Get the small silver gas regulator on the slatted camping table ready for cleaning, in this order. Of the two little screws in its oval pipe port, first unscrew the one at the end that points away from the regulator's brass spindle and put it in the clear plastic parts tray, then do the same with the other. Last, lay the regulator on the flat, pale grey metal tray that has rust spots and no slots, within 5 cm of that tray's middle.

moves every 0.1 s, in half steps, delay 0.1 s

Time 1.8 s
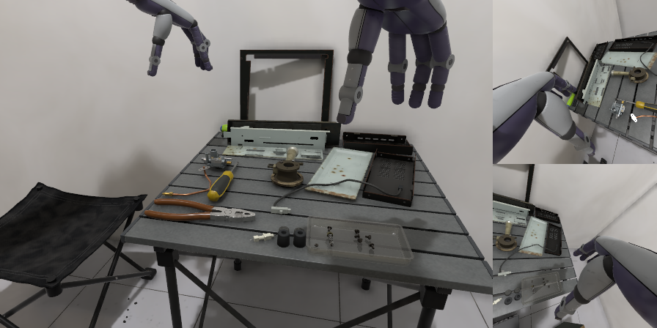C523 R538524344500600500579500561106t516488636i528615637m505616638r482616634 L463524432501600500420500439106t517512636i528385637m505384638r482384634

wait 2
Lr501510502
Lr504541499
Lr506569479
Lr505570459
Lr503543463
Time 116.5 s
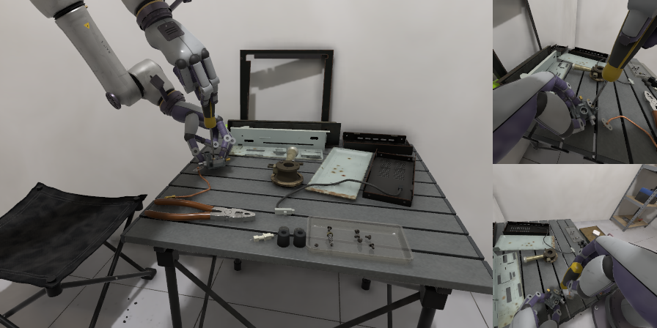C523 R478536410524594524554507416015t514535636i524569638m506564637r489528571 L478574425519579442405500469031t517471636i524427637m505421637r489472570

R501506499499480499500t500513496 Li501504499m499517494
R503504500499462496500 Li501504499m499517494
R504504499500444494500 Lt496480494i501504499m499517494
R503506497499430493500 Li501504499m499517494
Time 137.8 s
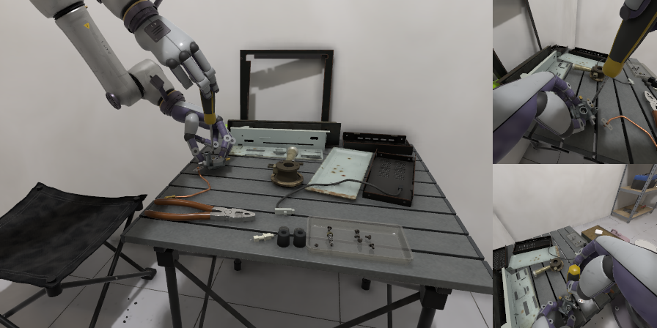C523 R479531410544584532548509413019t514533636i524568638m506569638r489528571 L478574425519579442405500469030t517471636i524427637m506422637r489472570

Li501504499m499517494
Li501504499m499517494
Li501504499m499517494
R500500500 Li501505499m499517493
R499502499 Li501505499m499517493
R499504499 Li501505499m499517493
R500508500t502524492i499489497m500485493 Li501505499m499517494
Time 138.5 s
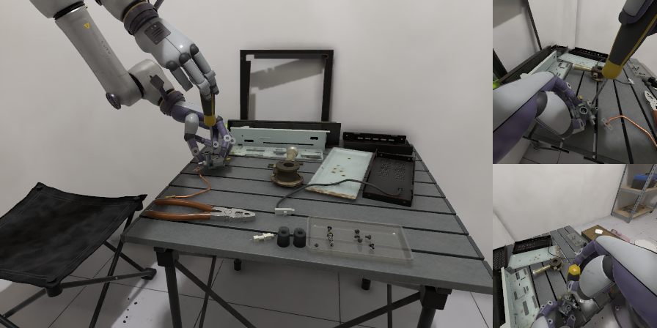C523 R479532410544584533548509413019t514533636i524568638m506569638r489528571 L478574425519579442405500469030t517471636i524427637m506422637r489472570

R500508500 Li501505499m499517494
Li501505499m499517494
R500504500 Li501505499m499517494
Li501504499m499517494
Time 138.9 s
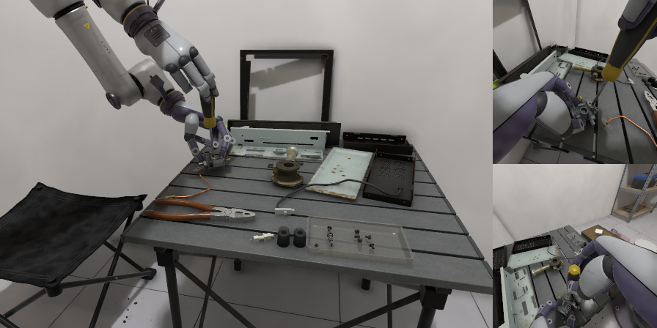C523 R479533410544584533548509413018t514533636i524568638m506569638r489528571 L478574425519579442405500469030t517471636i524427637m505422637r489472570

Li501504499m499517494
R500502500 Li501504499m499517494
R500496500 Lt496480494i501504499m499517494
R499490501 Li501504499m499517494
R499490501 Li501504499m499517494
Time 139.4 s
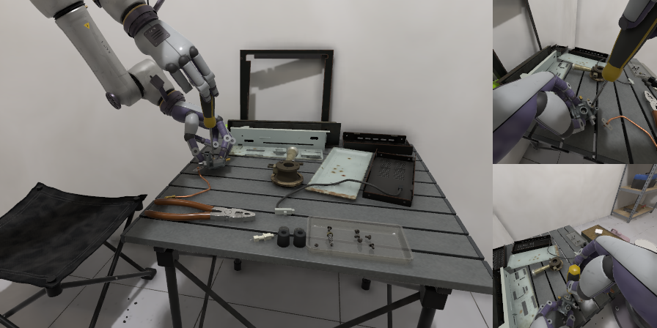C523 R479533410544584533548509413019t514533636i524568638m506569638r489528571 L478574425519579442405500469030t517471636i524427637m505422637r489472570

Li501504499m499517494
Li501504499m499517494
R499502499 Lt497479494i501504499m499517494
Li501504499m499517493
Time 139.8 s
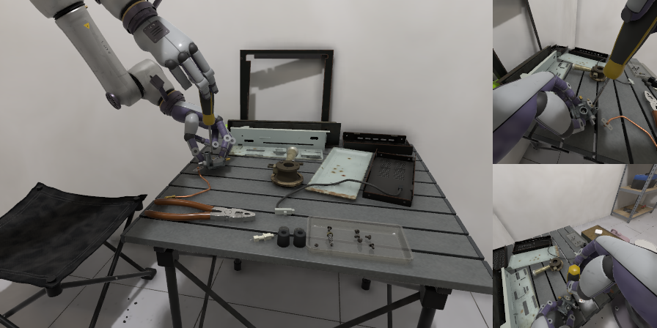C523 R479531410544584533548509413019t514533636i524568638m506569638r489528571 L478574425519579442405500469031t517471636i524427637m506422637r489472570

R500502500 Li501505499m499517493
Li501505499m499517493
Li501505499m499517493
Li501505499m499517493
R503500500 Lt497478494i501505499m499517494
R504500502 Li501505499m499517494
Li501505499m499517494
